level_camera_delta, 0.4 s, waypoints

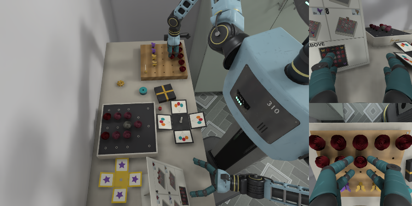R 101 797 847, 0 100 0, 5 0 -100, 29, tips 19 -23 131, 19 22 131, -19 22 131, -19 -22 131. L 163 826 154, -95 26 19, 20 0 98, 112, tips 19 66 131, 19 -66 131, -19 -66 131, -19 66 131. Base. Camera 1642, 0 85 53, 100 1 0

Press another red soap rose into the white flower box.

R499526500500500500499t500500501i500500500m500500500r500500500 L500500500500500500500t500500500i500500500m500500500 B500500500
